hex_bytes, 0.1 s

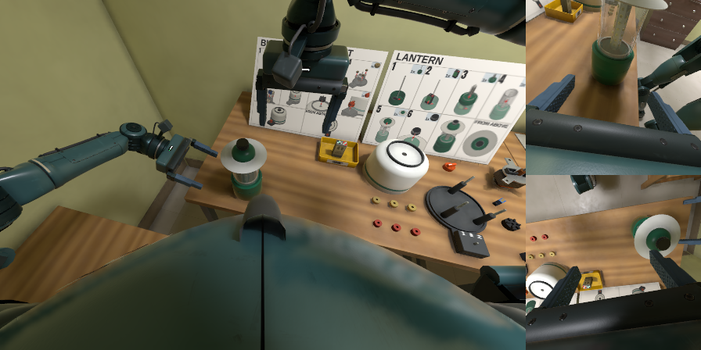R 57 241 288, -1 100 0, -99 -1 17, 104. L -166 469 352, 89 42 -21, -22 -1 -97, 110. Base. Head 0 55. Camera 550, 0 82 57, 100 0 0

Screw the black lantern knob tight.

8317657C880A7F872B09482184A7728827D57CC000800800800800800
